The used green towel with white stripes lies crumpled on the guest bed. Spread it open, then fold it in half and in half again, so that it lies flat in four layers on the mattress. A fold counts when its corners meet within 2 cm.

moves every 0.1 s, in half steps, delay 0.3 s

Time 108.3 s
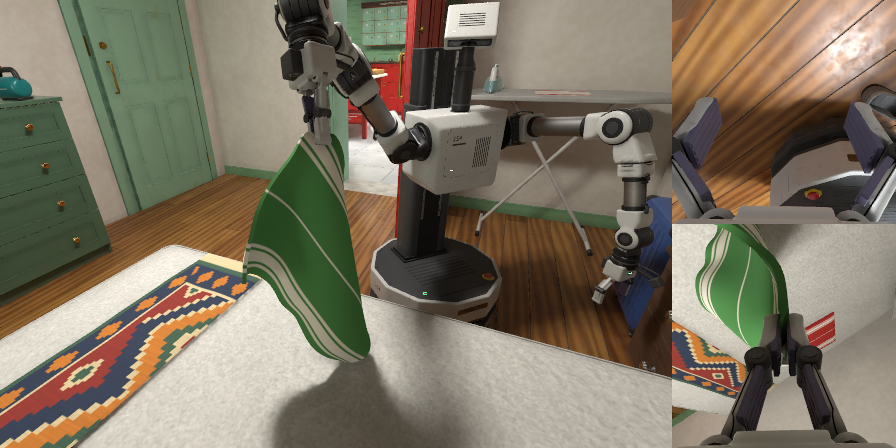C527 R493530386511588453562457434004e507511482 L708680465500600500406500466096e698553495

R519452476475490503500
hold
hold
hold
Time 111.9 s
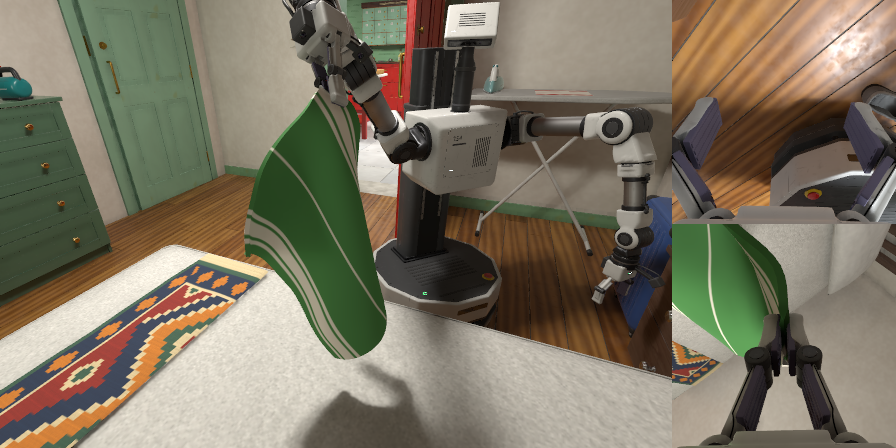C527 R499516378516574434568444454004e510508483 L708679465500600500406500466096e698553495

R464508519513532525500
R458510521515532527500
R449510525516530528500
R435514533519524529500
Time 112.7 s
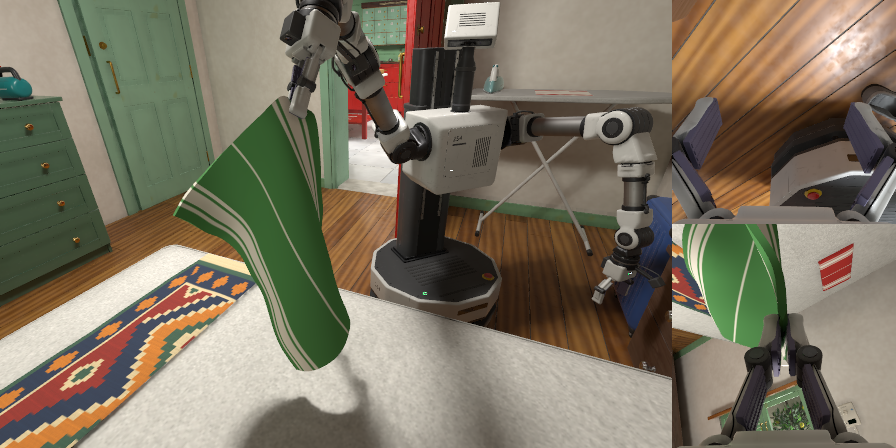C527 R483520384474581448562472426004e512506485 L708680465500600500406500466096e698553495

R441530534520506517500
R465536526518504511500
R488546521518500501500
R516556511517496490500
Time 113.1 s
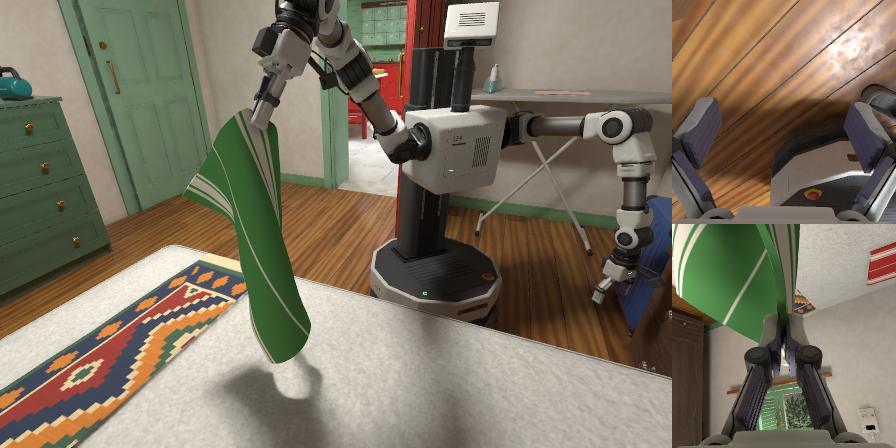C527 R467525391459582460560492420004e508508485 L708679466500600500406500466096e698553495

R538564504519494481500
R554570500518494477500
R563570498518494477500
R569568499516494481500
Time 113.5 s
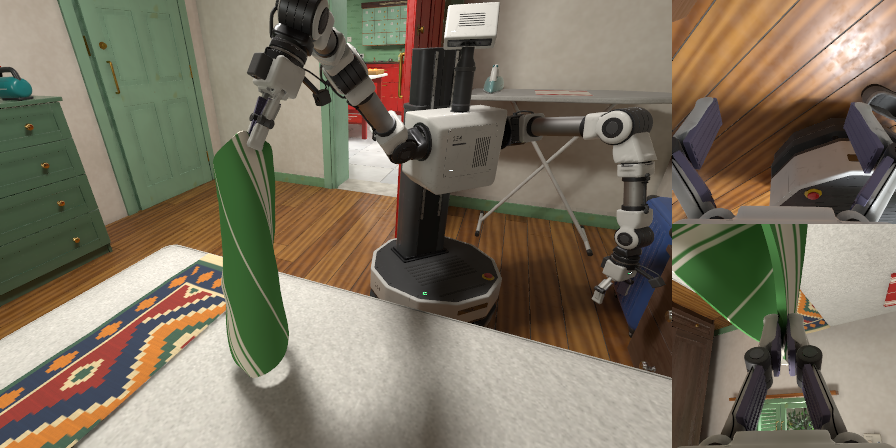C527 R466535394460587470561500420004e505511484 L708679466500600500406500466096e698553495

R573566498517492485500
R575564497514490489500
R573562498514490489500
R573560498516486491500
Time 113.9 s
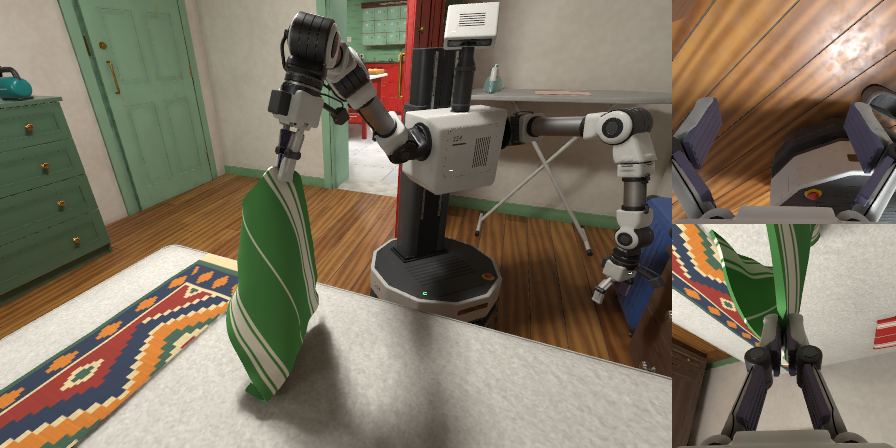C527 R478549393473594479564501423004e506513481 L708680465500600500406500466096e698553495

R572556497516478491500
R563548498514470492500
R549538499512466493500
R530522503506476495500
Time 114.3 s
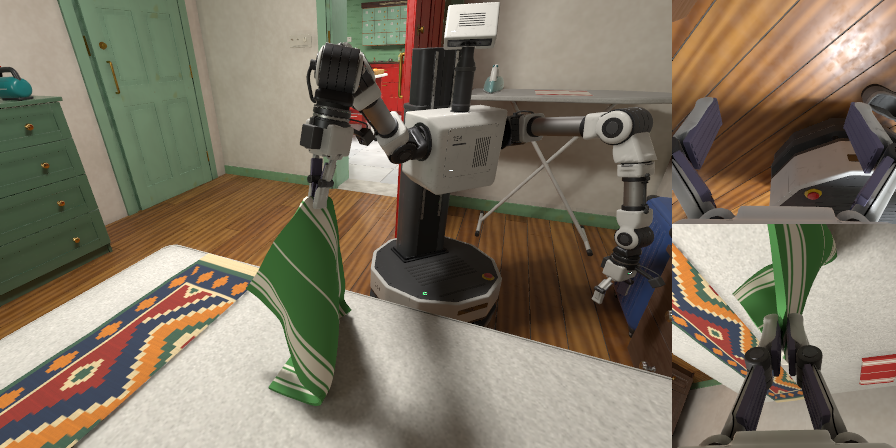C527 R492562392480597487570505429004e509513478 L708679465500600500406500466096e698553495

hold
hold
hold
hold
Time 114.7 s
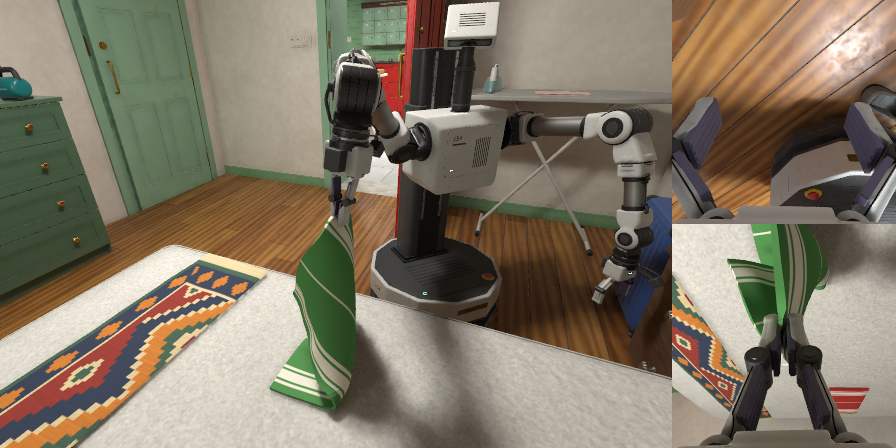C527 R500569391485599491581507442004e512514475 L708680465500600500406500466096e698553495

hold
R501496502
R501496502501498502500
hold
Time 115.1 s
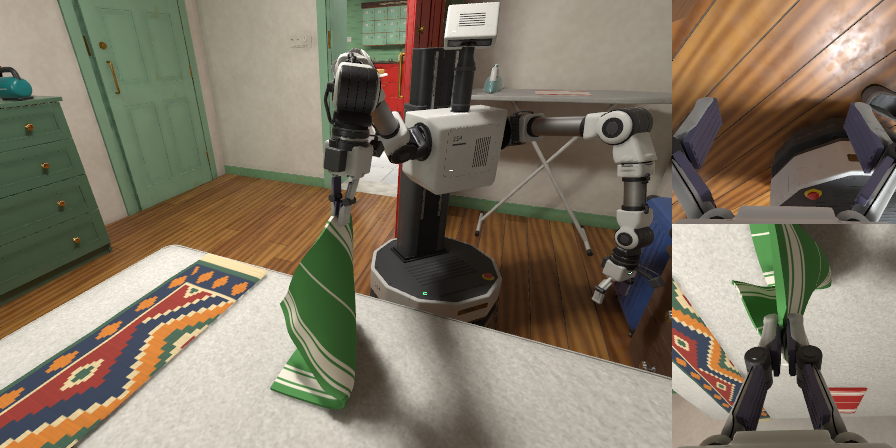C527 R500569391486599491581507442004e512514476 L708680465500600500406500466096e698553495

hold
R500496503
hold
hold
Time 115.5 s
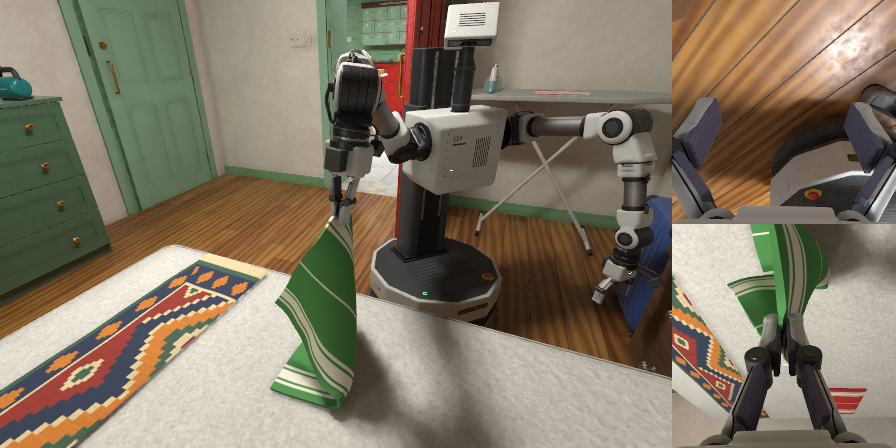C527 R500569391485599491582507443004e512514475 L708680465500600500406500466096e698553495

hold
R521516502504488499500
R543534501510474497500
R560550500512470499500
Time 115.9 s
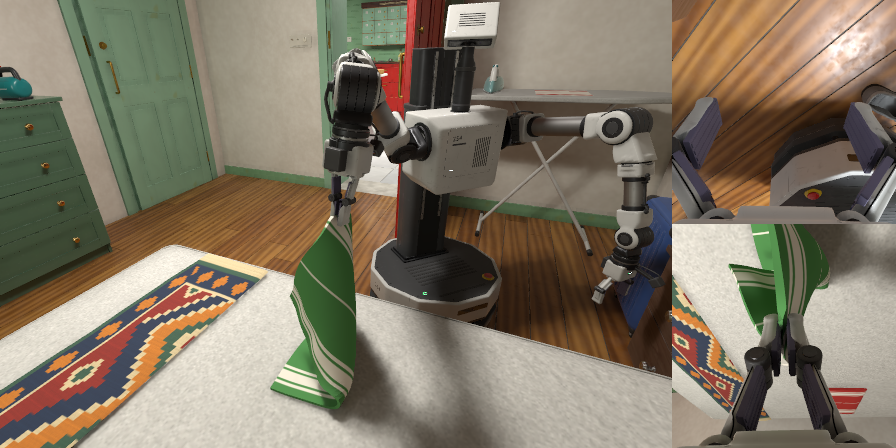C527 R500569391485599491582507443004e512514475 L708680465500600500406500466096e698553495

R568556502510476500500
R571560502507482500500
R572564504505486496500
R572564504500488493500
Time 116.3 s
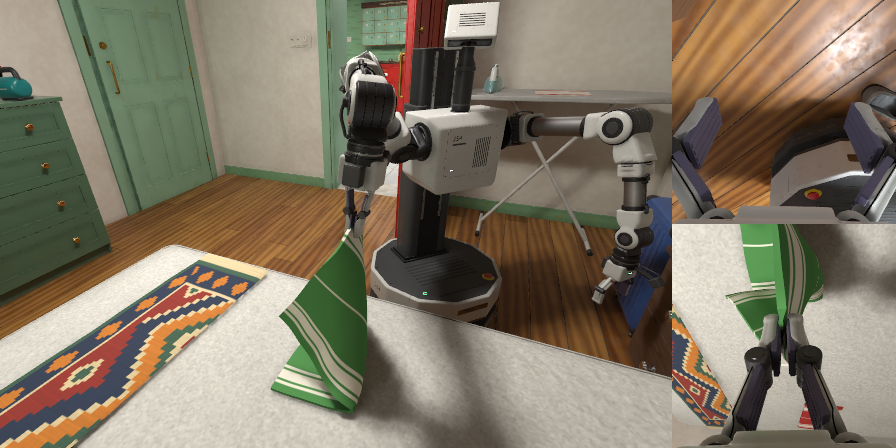C527 R508576391486599495589510456004e515515473 L708680465500600500406500466096e698553495

R572562504497488490500
R572560504500488493500
R572564504502488499500
R571564505504488505500
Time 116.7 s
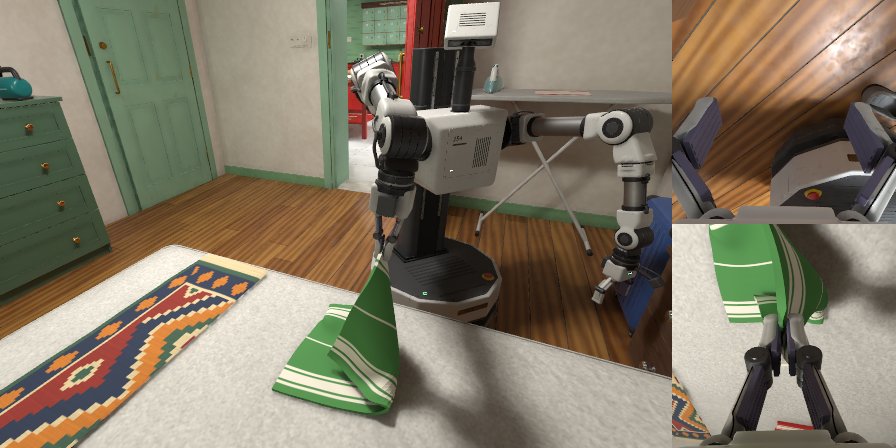C527 R522589391488599497593510465004e521516470 L708680465500600500406500466096e698553495

R570564508504488509500
R569564509506486515500
R564566510508484521500
R563568511506484525500
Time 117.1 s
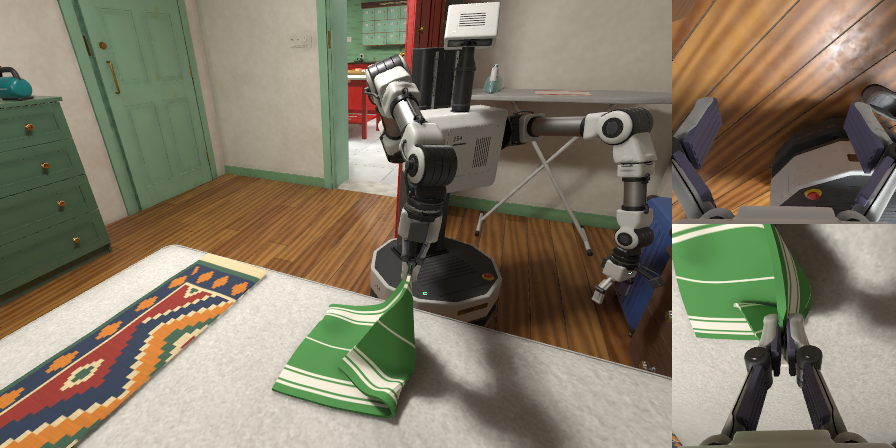C527 R536602391488599498596511473004e530517466 L708680465500600500406500466096e698553495

R562568514507484527500
R562566514507482527500
R561566515507482527500
R556566516505482526500
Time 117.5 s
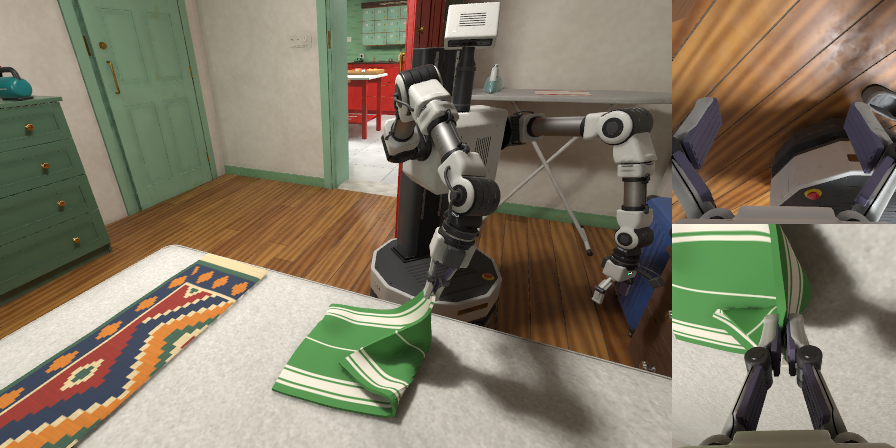C527 R548615393473596501595526483004e546522460 L708680465500600500406500466096e698552495

R550564518503484525500
R546562518501484524500
R540558517499484523500
R537556520498482521500
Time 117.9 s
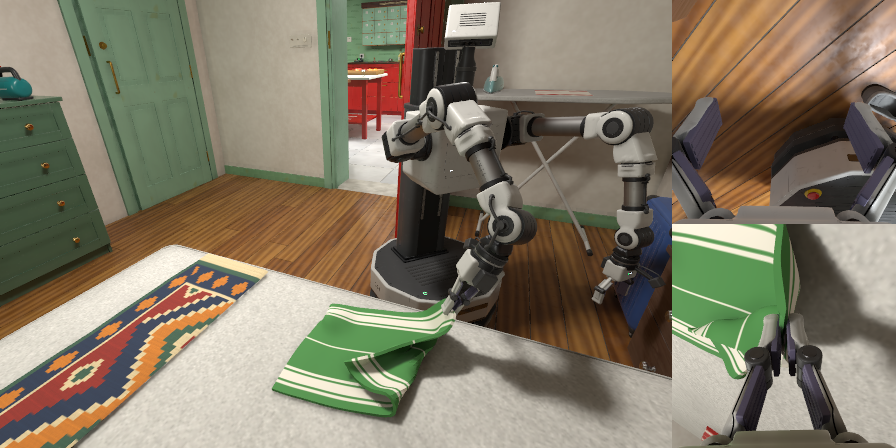C527 R560629396456590501590544496004e564530456 L708680465500600500406500466096e698552495

R533552521500482520500
R521534515500488513500
R508514507499496506500
hold
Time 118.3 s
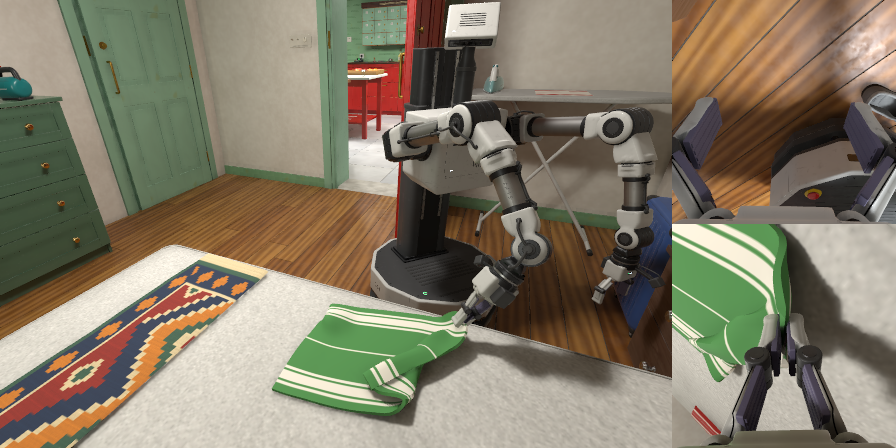C527 R568641399443582496582557505004e578540456 L708680466500600500406500466096e698552495

hold
hold
hold
hold
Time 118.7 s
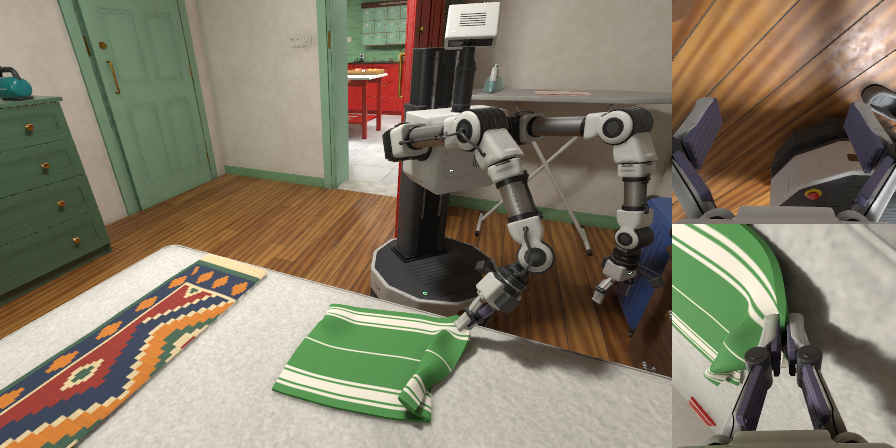C527 R570644400440580493579561508004e583544456 L708680466500600500406500466096e698552495

hold
R497498500
hold
hold
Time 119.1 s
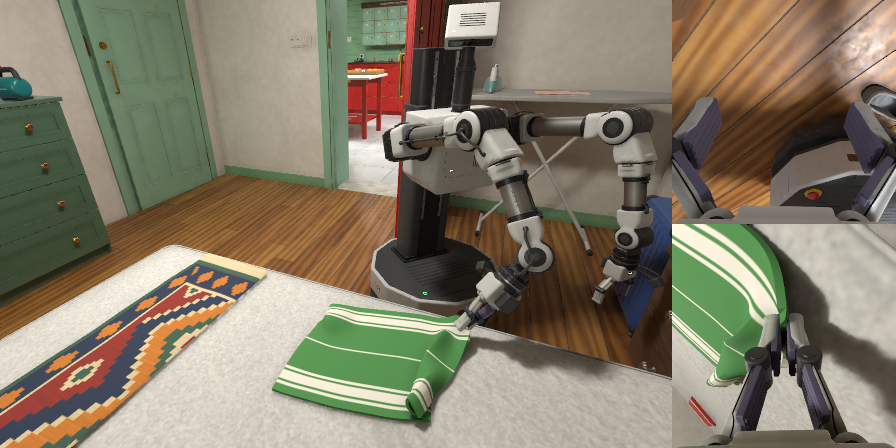C527 R570644400440580493579561508004e583544456 L708680466500600500406500466096e698552495

hold
R501498502500500500540
R501496502500500500540
R500496503500500500536
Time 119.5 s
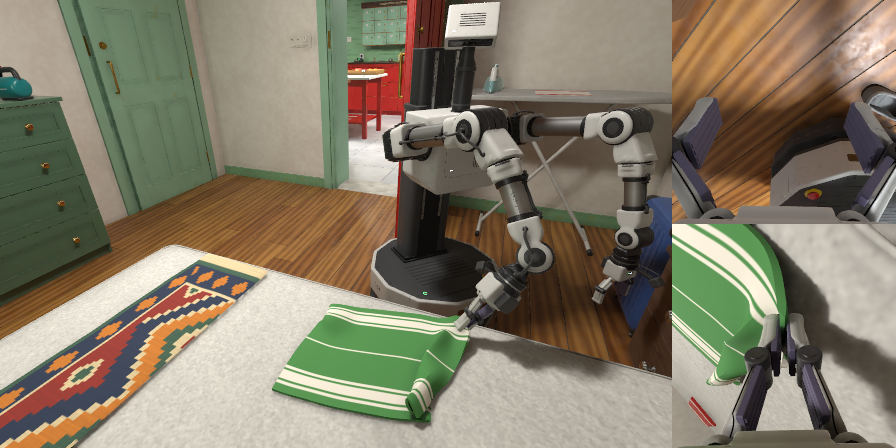C527 R569644400440580493579560508004e582544456 L708680466500600500406500466096e698552495

hold
R498498501
hold
hold
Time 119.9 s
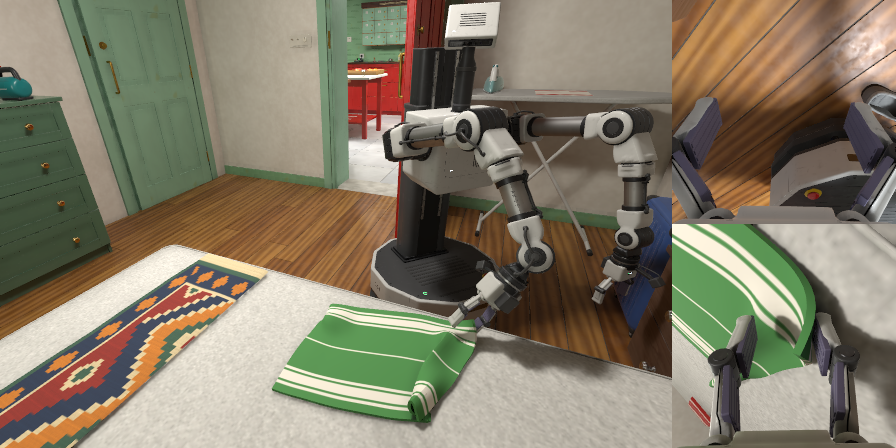C527 R570644400440580493579560508045e583544456 L708680466500600500406500466096e698552495

hold
hold
hold
hold
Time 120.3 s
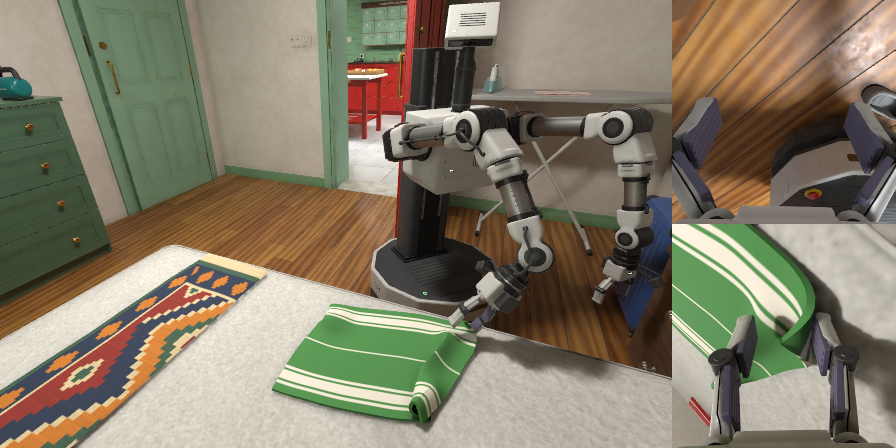C527 R569644400440580494579560508045e582544456 L708680466500600500406500466096e698552495

R515464504
R528432504
R528418497496502498500
R509434488494508495503
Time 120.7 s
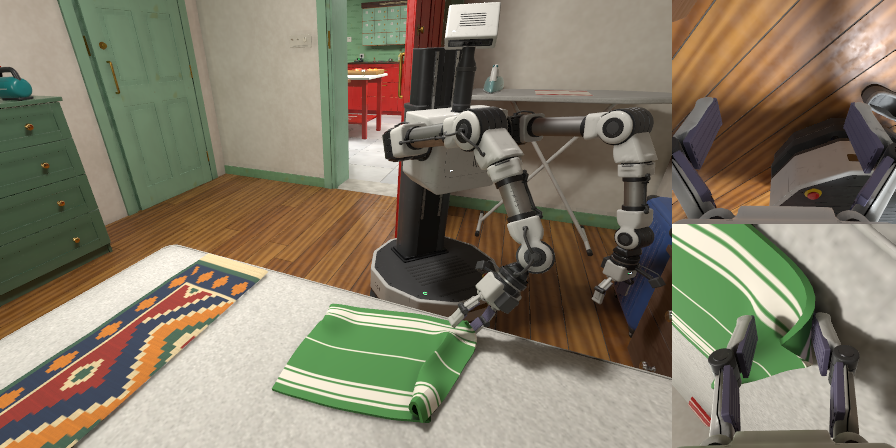C527 R569644400440580494579560508045e582544456 L708680466500600500406500466096e698552495

R484460472486514488500
R464478462481520481505
R451488454476524478500
R446492453475524476503
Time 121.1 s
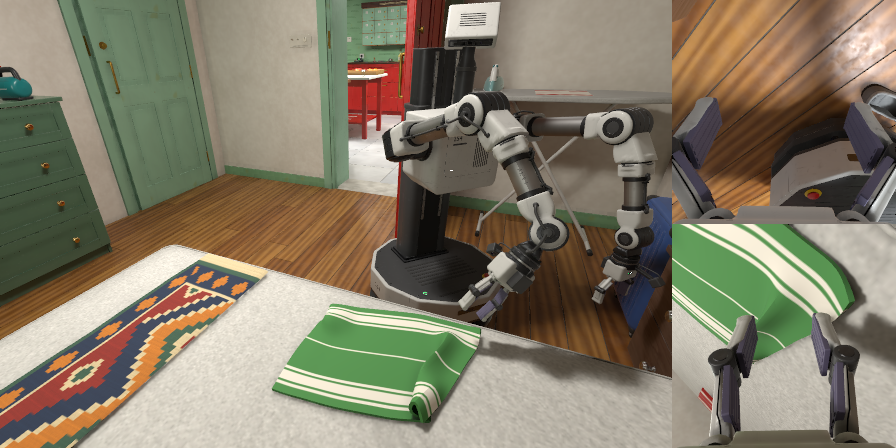C527 R573630399442581493581559503048e584535460 L708680466500600500406500466096e698552495

R444494452475524476500
R444494452475524476500
R445494449476524478500
R446492450475524479504
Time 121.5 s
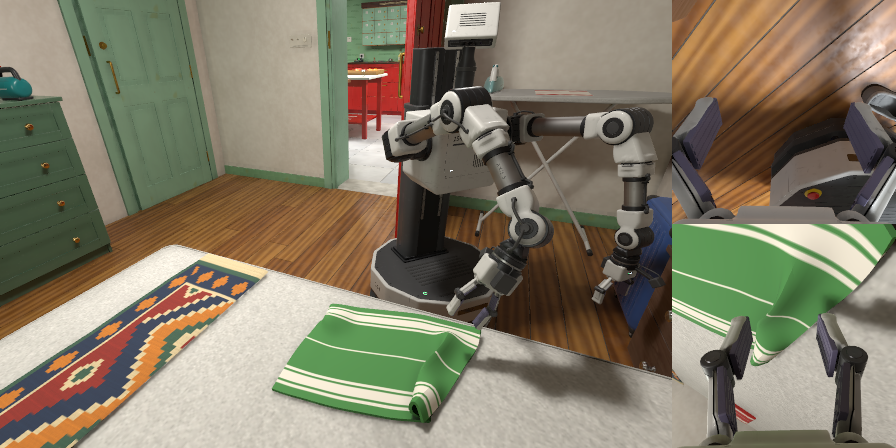C527 R564628390453587488588545482053e573533457 L708680466500600500406500466096e698552495

R446492450475524479500
R445492449473524477500
R444498447475524476503
R444504447473524477500
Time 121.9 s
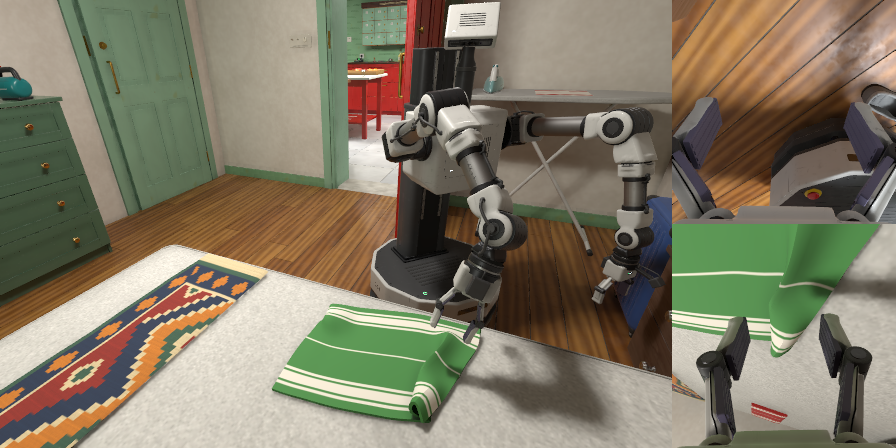C527 R554627380464591481588527462057e560533454 L708680466500600500406500466096e698552495

R443518443475524479500
R446528443476522481500
R461524461484514485500
R484510485
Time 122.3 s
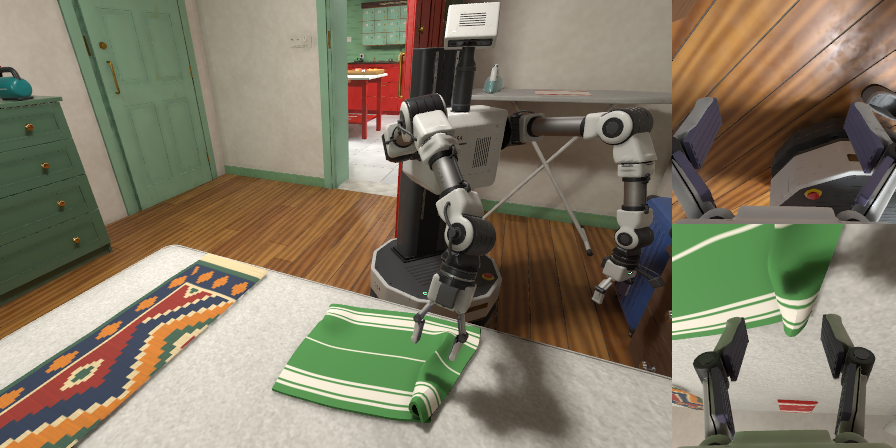C527 R543628369475592471583505444060e548536453 L708679465500600500406500466096e698552495

hold
hold
hold
hold
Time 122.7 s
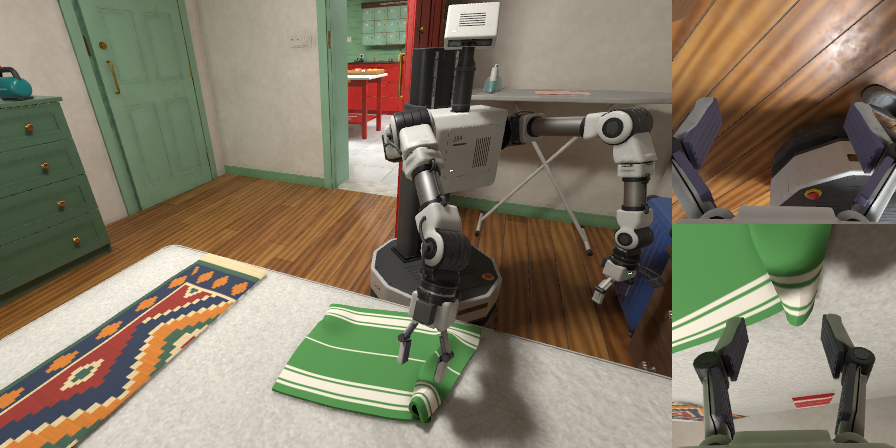C527 R536632362480591465578493438060e542543450 L708679465500600500406500466096e698552495

hold
R505496504
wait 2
R500498503
hold
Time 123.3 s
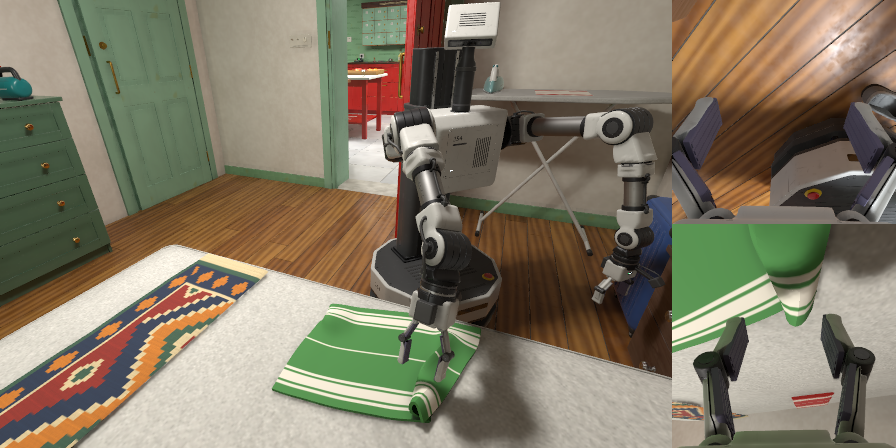C527 R536632362480591465578493438060e542543450 L708679465500600500406500466096e698552495

hold
R501518484494496505497
R499536468492494509500
R497548465493494508500
R493542473
R490538483
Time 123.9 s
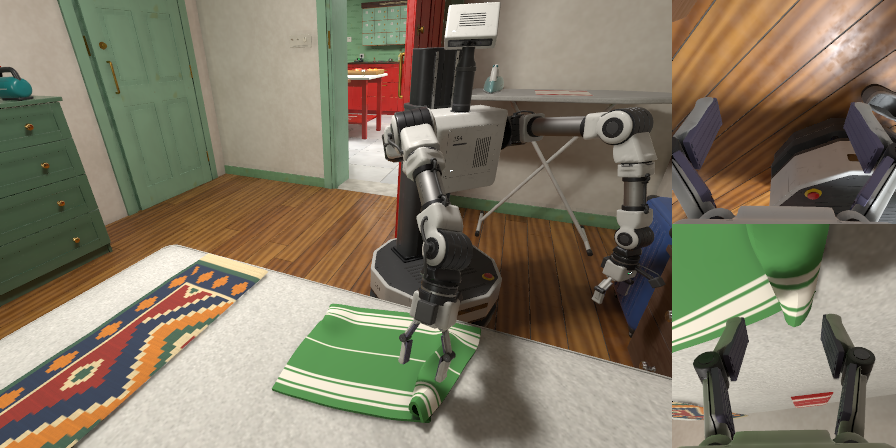C527 R537632361479591463579493439060e543544450 L708679466500600500406500466096e698552495

R490532487
R494522492
hold
hold
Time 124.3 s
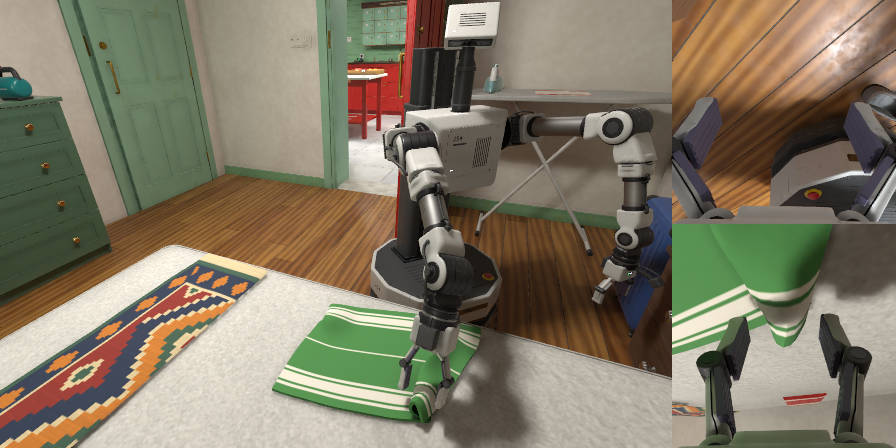C527 R535642355477589461580494441057e545556447 L708679465500600500406500466096e698552495

hold
hold
hold
R498496504
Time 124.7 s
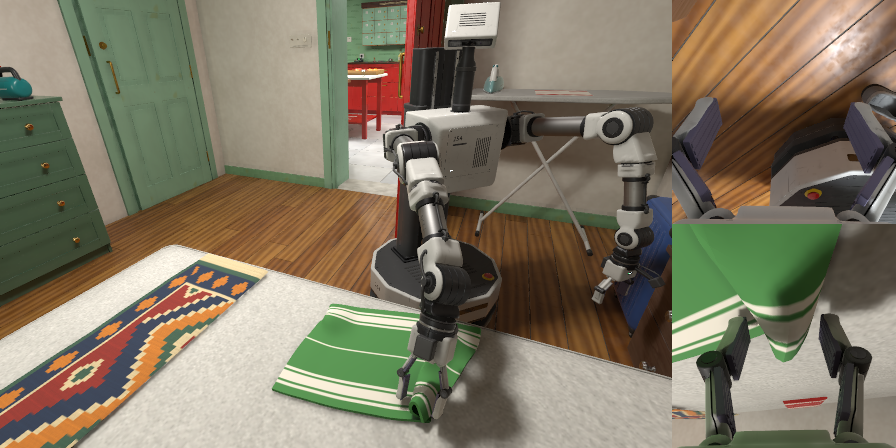C527 R535645354478589460580494441057e546560446 L708679466500600500406500466096e698552495

hold
hold
hold
R501492504500500500480
R501488504500500500460
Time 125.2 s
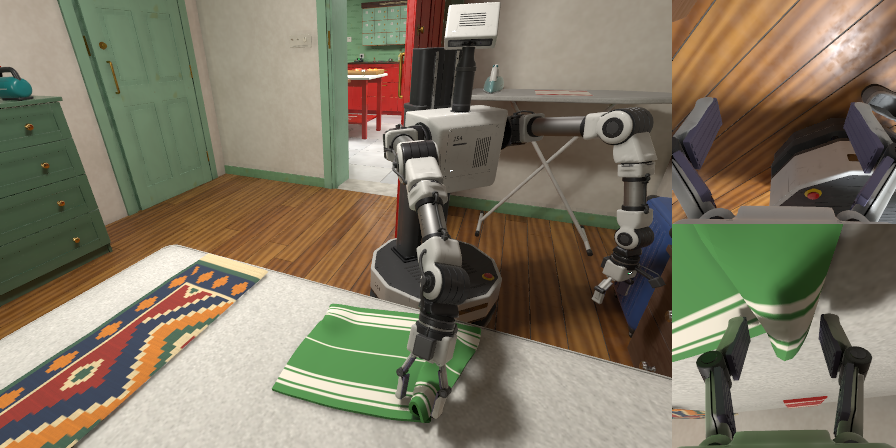C527 R534645354478589460580494441057e546560446 L708679465500600500406500466096e698552495

R501488504
R502490503500500500467
R502496503
hold
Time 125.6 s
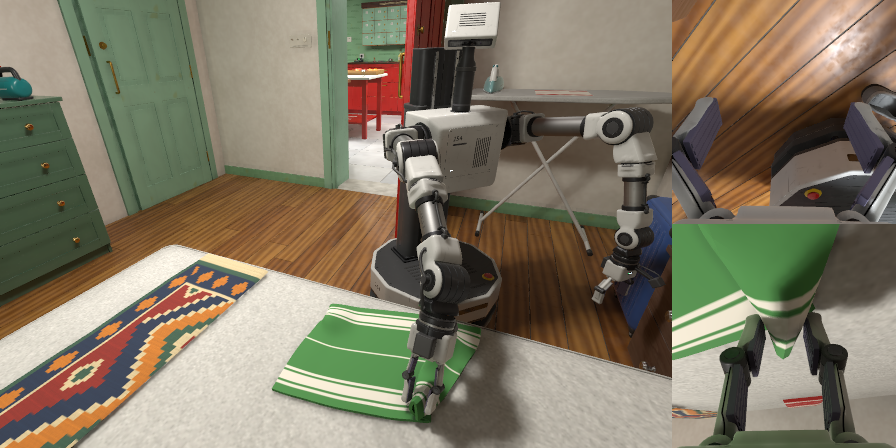C527 R534644354478589460580494441020e545559446 L708680465500600500406500466096e698552495

hold
hold
hold
R511478502497488500500
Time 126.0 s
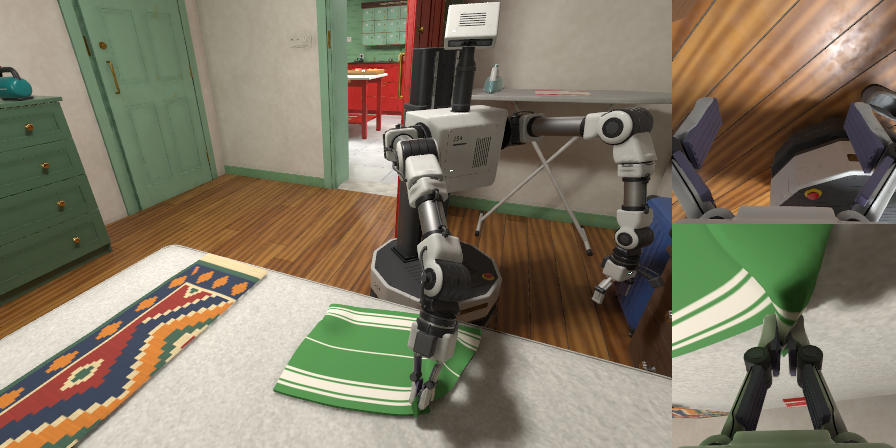C527 R535643354478589460580494441005e545559446 L708680465500600500406500466096e698552495

R524462499496476501500
R533460498496470501500
R535478497496470501500
R537500493496472501500
R538516491496476501500
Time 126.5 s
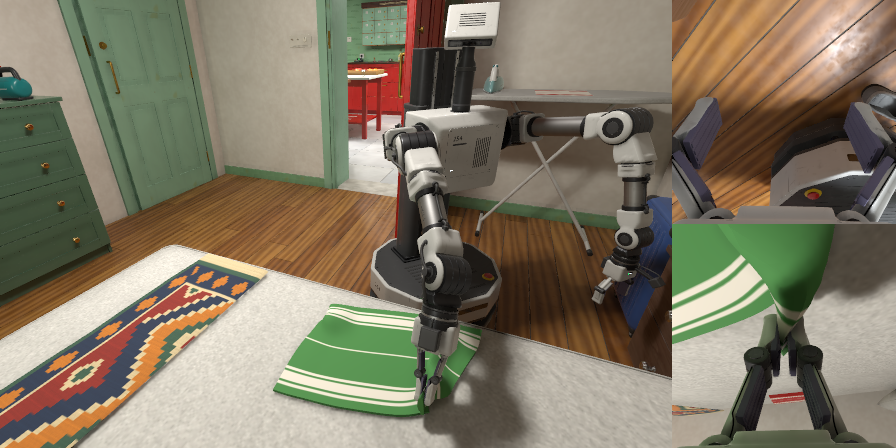C527 R537639354482588457586493449004e545555447 L708679465500600500406500466096e698552495

R540526490496478501500
R538530491494478502500
R525520494
R510508500497494500500
